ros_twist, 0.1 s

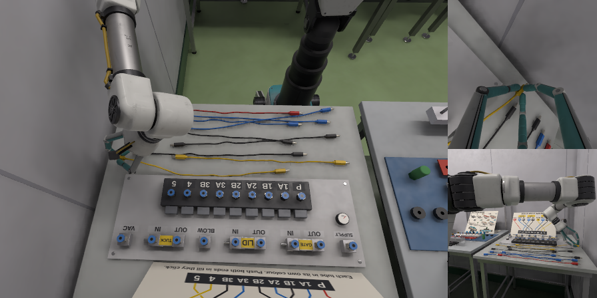R 484 -669 50, -6 -65 -76, -95 -20 25, 10, tips 0 -12 199, 7 4 198, -12 8 199. Base. Camera 762 -381 654, -43 0 -90, 3 100 -1

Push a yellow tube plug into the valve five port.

twist: {linear: {x: 0.009, y: 0.038, z: 0.035}, angular: {x: 0.32, y: -0.24, z: -0.22}}
gripper: {position: 0.000}
thumb: {thumb_x: 0.000, thumb_y: 0.000, thumb_z: 0.000}
index: {index_x: 0.000, index_y: 0.000, index_z: 0.000}
middle: {middle_x: 0.000, middle_y: 0.000, middle_z: 0.000}
cmd_vel: {linear: {x: 0.000, y: 0.000}, angular: {z: 0.00}}
